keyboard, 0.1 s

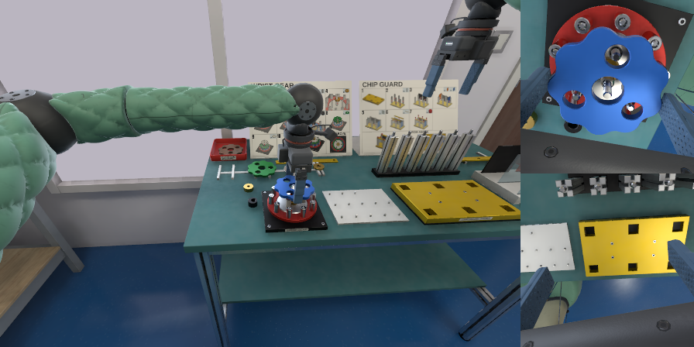R 493 127 595, 0 100 0, 97 0 23, 110. L 87 335 463, 0 100 0, 6 0 -100, 104. Base. Camera 425, 0 54 84, 100 0 0

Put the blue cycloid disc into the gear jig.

L> f2 x12
